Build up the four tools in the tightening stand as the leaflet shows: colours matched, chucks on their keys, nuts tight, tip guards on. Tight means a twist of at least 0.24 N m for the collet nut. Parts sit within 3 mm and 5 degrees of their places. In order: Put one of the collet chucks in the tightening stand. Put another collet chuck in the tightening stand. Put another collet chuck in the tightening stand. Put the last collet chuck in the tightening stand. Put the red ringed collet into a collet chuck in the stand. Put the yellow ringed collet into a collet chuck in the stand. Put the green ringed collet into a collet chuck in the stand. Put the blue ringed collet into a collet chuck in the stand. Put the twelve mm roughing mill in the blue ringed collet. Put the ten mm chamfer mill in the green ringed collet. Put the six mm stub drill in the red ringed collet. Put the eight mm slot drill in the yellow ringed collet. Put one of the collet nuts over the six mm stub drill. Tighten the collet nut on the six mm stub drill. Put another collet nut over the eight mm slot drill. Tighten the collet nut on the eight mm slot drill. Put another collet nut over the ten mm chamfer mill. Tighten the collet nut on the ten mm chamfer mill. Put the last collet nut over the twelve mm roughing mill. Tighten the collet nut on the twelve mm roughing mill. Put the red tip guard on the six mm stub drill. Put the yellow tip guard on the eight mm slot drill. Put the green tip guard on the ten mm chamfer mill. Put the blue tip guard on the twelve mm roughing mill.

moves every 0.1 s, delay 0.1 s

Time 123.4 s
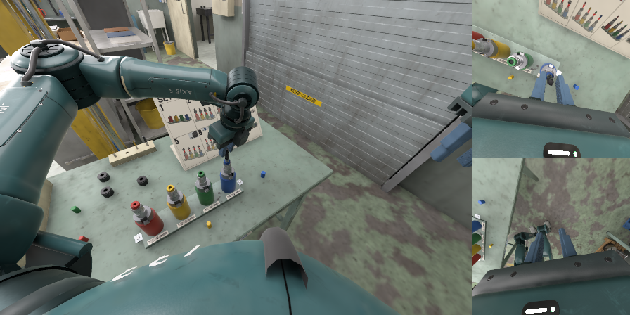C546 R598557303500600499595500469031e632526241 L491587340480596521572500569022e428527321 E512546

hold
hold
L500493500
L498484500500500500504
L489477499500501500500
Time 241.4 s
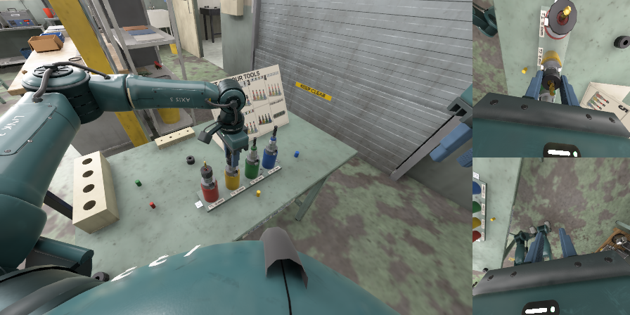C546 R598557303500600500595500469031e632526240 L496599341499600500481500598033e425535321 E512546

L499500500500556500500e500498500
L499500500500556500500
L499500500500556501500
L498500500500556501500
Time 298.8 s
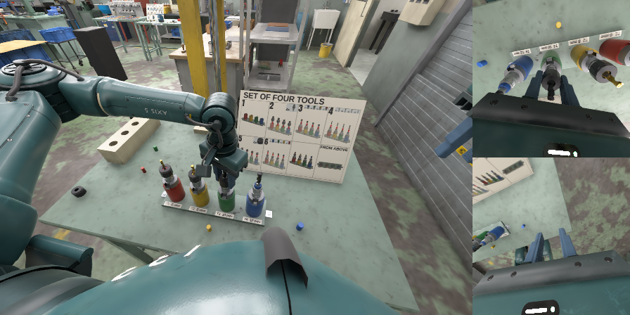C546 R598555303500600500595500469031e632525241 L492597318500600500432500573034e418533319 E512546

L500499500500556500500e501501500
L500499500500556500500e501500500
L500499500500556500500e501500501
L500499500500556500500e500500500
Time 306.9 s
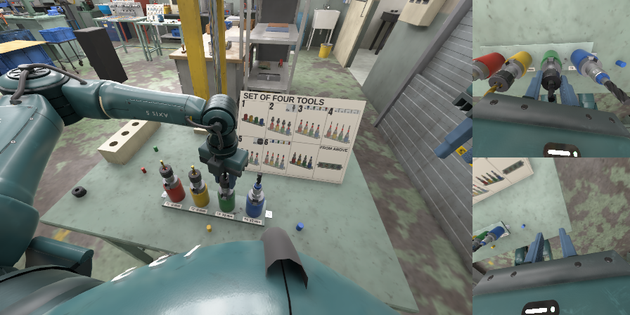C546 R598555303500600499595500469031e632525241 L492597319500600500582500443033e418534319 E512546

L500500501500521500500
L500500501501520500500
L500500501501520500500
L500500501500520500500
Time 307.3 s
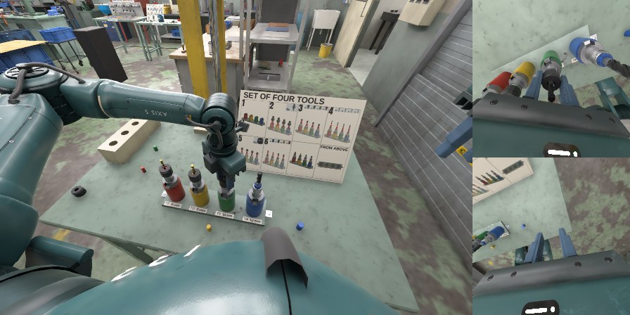C546 R598555303500600500595500469031e631525241 L492597319500600500560500420033e417535319 E512546

L500500501500515500500
L500500500500498500500
hold
hold
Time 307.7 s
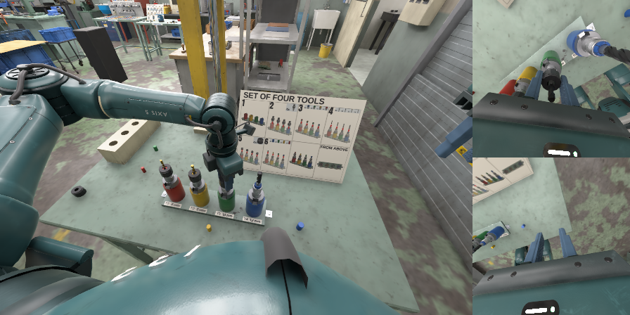C546 R598555303500600499595500469031e631525241 L492597319500600500552500415033e417535319 E512546

hold
hold
L500500500500499500514
L500500500500499500511
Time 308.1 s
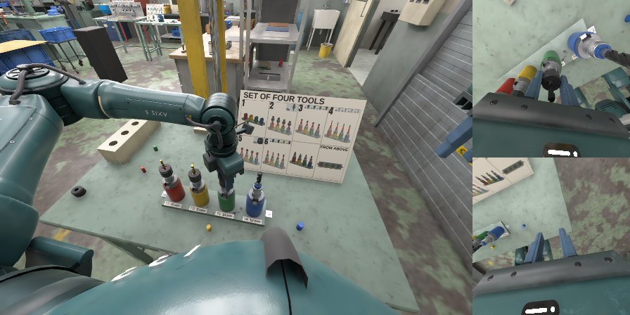C546 R598555303500600500595500469031e632525241 L492597319500600500553500415039e417535319 E512546

hold
hold
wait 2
L500491500
L500481500500499500508
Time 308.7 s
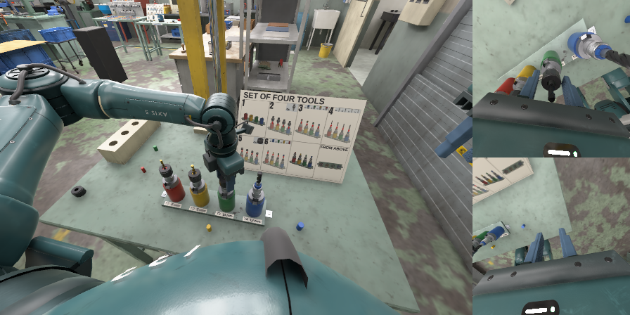C546 R598555303500600499595500469031e632525241 L492595319500600500554500416044e417534319 E512546

L499469500500491500500
L499460500500482500500
L499452500500473500500
L498448499500466500500e499470494
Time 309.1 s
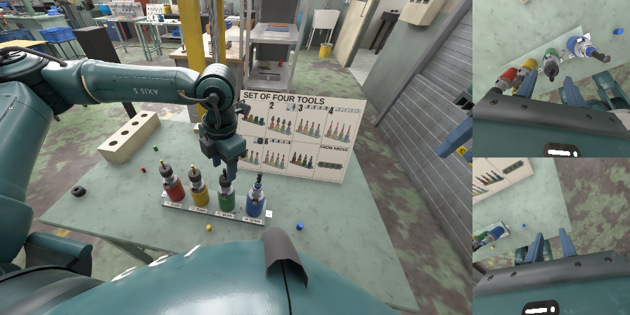C546 R598555303500600499595500469031e632525241 L492577319500600500577500436052e417527318 E512546

L496446497500463500500e498467491
L495446496499463500500e497469490
L493446496499464500500e497471488
L491446495500464500500e497471487
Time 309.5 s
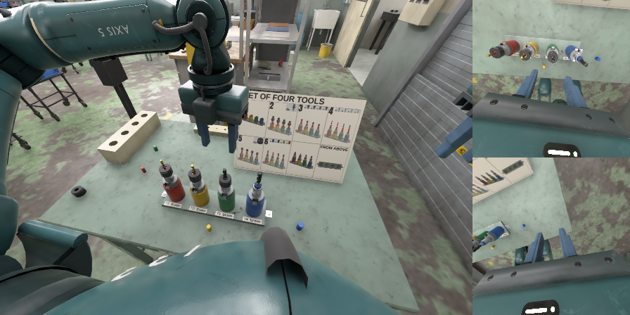C546 R598555303500600499595500469031e632525241 L489556318501600500598499478052e415513313 E512546

L489448494500463500500e495472485
L486449493500463500500e493472482
L479453489499463501500
L471458486499464500500
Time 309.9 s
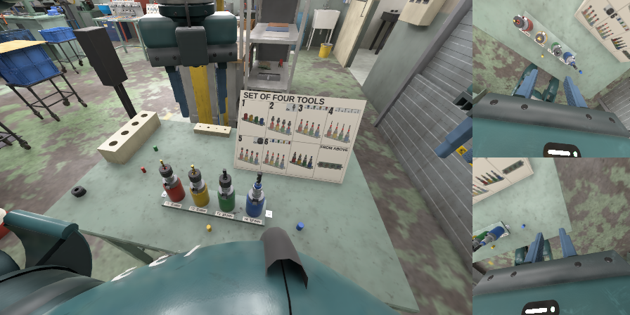C546 R598555303500600499595500469031e631525241 L483534314500600500595500533052e412502306 E512546

L461473483500464500500
L454490481500463500500e461501471
L453508481500463501500e458511470
L455521481499463501500e458520471
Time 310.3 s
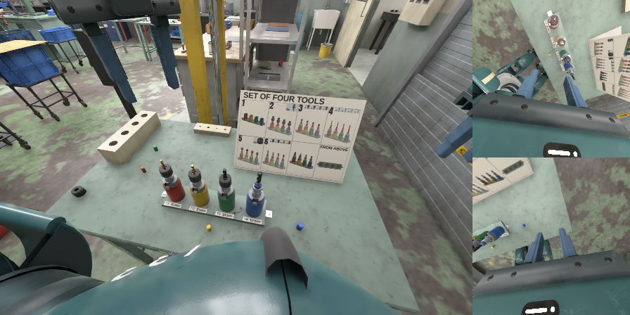C546 R598554303500600499595500469031e632525241 L462530305500600501559499581052e396502294 E512546

L457530482499463500500
L457533484500464500500
L458534487500464501500
L460534490499463501500
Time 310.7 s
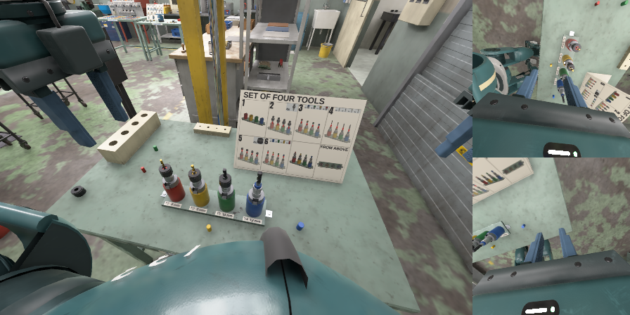C546 R598554303500600500595500469031e632525241 L446542299501600501515499599052e380516281 E512546

L460535493499463500500
L460534495500465500500
L468527497500473501500
L478519499500480501500
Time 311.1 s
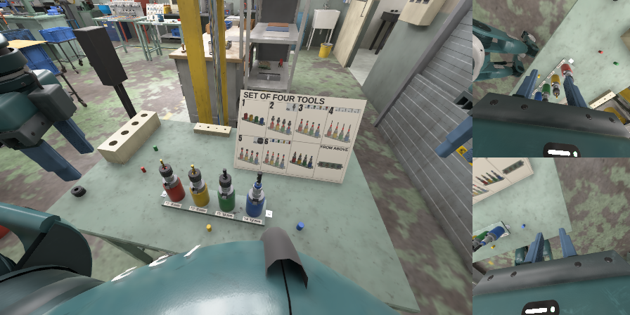C546 R598554303500600500595500469031e632525241 L430557296501600500463500593052e371535267 E512546

L483516501500484501500
Re500501500 L483516500500485501500e495513478
L479519501500482500500
L470527505500473500500
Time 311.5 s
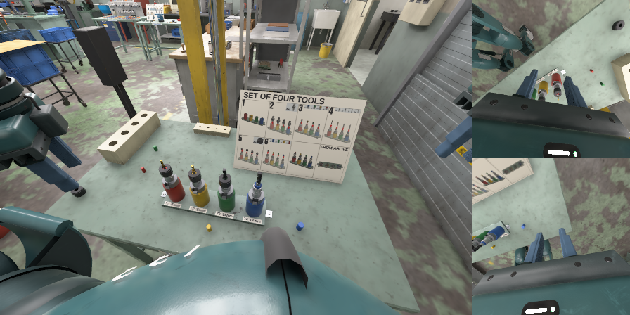C546 R598555303500600499595500469031e632525241 L423564296500600500443500583052e368542257 E512546

L462533509500466500500e497512456
L460535510500464500500e499501455
L459534512500463501500e501493465
L460534516501463501500
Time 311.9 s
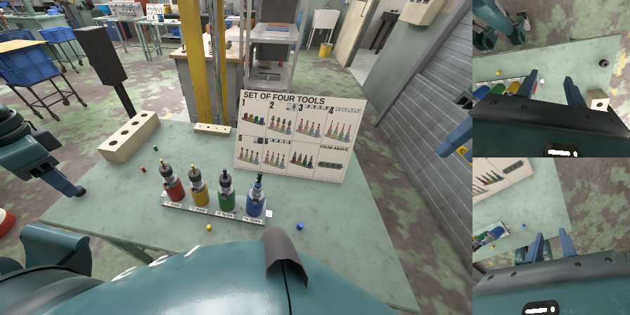C546 R598554303500600500595500469031e632525241 L407578300500600499410501543052e368544240 E512546

L461535519501463501500
L462535522501464500500
L463535524501464500500
L463534525500463500500
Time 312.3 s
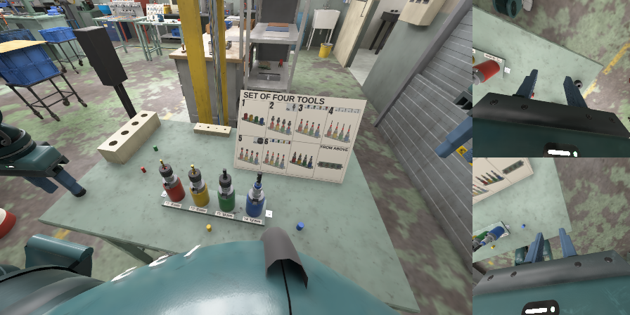C546 R598555303500600500595500469031e632525241 L390593309500600500400500490052e368542238 E512546

L463533525500463500500e499501517
L463533526501464501500
L464533527501464501500
L465532526501465500500
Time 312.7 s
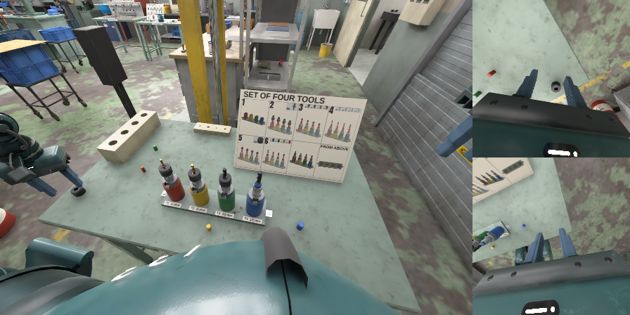C546 R598554303500600500595500469031e631525241 L372608321500600499424499435052e367541246 E512546

L468529523501467500500
L474524520501472500500
L481520516501478501500
L486515513501484501500
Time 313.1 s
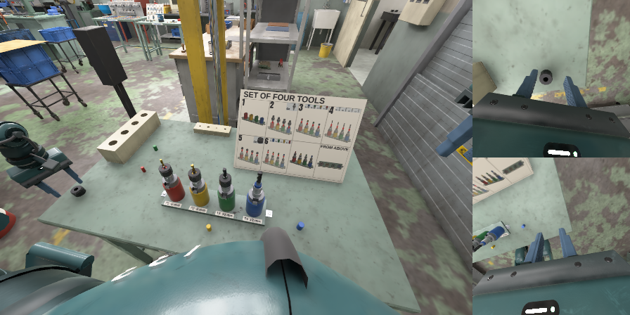C546 R598554303500600500595500469031e631525241 L361619328500600500454500411052e368540256 E512546

L489511510501488500500
L492508507500492500500
L496505504500495500500
L499502502
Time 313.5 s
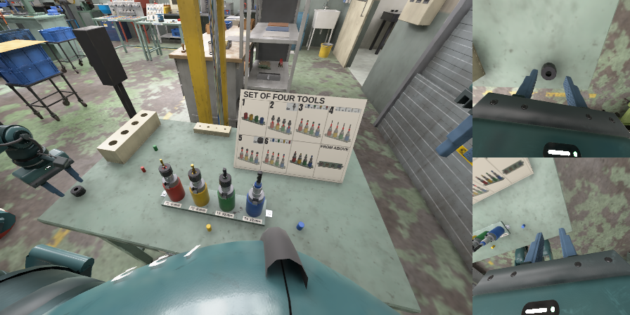C546 R598554303500600500595500469031e632525241 L359621331500600500463500407052e369541261 E512546

hold
hold
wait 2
Re501495498 L500506502e501493507
L501513503
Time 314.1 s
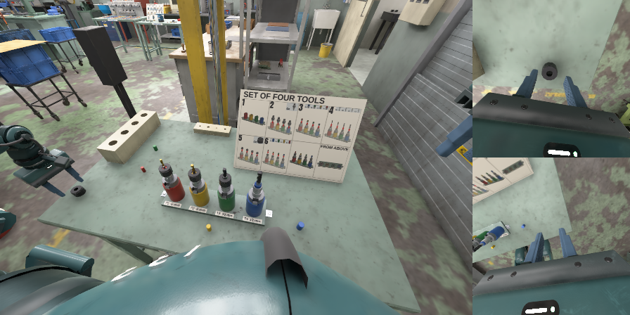C546 R598556303500600500595500469031e632526241 L358625331500600500464500407052e369542262 E512546

L501517503
L500517501
L501512500
L500508500
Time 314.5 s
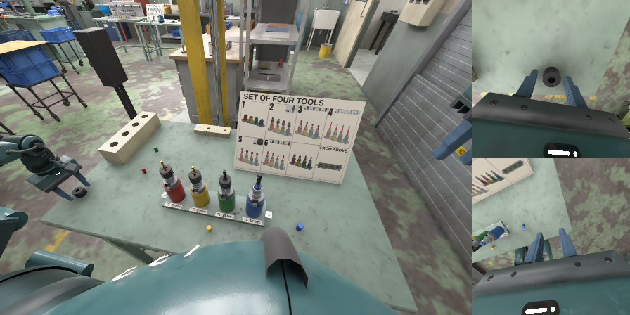C546 R598556303500600499595500469031e632526241 L359631332500600500464500407052e370542266 E512546

L500504500
hold
hold
L500500500500500500472
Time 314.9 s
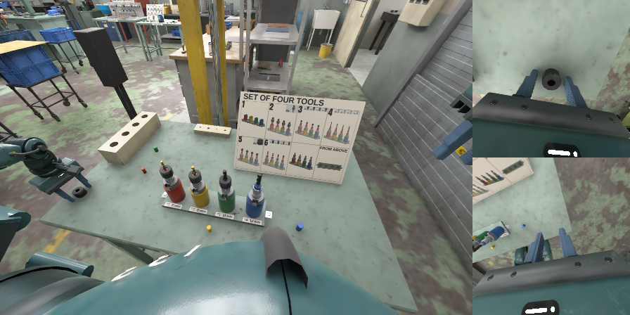C546 R598556303500600500595500469031e632526241 L359632332500600500464500407052e370542266 E512546

hold
hold
hold
hold
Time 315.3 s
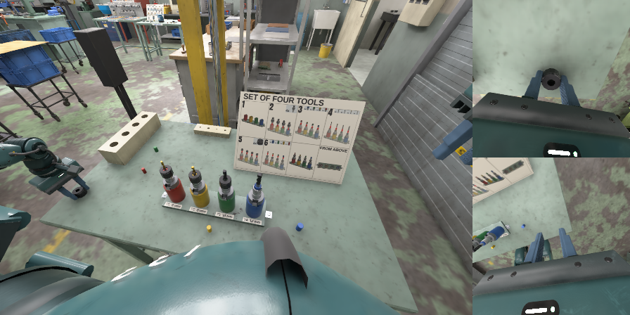C546 R598556303500600500595500469031e632526241 L359632332500600500464500407034e370542266 E512546

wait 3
Re501496499 L502491500500501500500e499493497
L505483499
L514476496501501501500
L524473491500502500500
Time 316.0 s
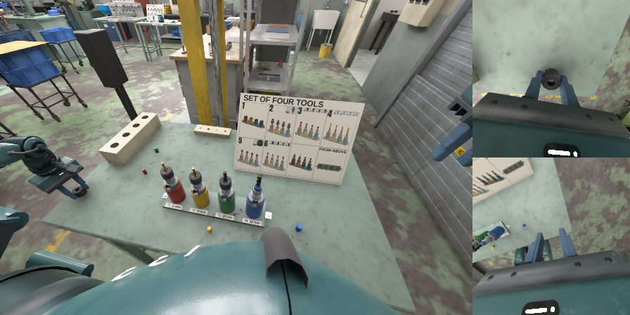C546 R598558303500600500595500469031e632526240 L360629331500600500463500407034e369541263 E512546

L536475487500503500500
L545480485500503500500
L549482484500503500500
L550482483499503499500
